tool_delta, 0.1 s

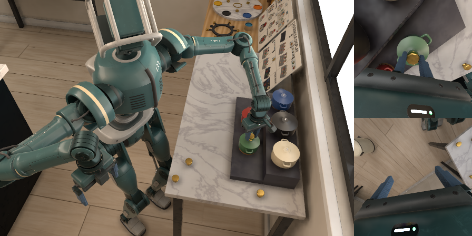R -224 836 459, 0 100 0, 63 0 78, 110. L 341 1097 859, 0 100 0, -92 0 -40, 31. Base. Camera 1216, 1 75 66, 100 -1 0

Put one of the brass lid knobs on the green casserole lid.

R499500500500500500500 L500500502500500499469 B500500500
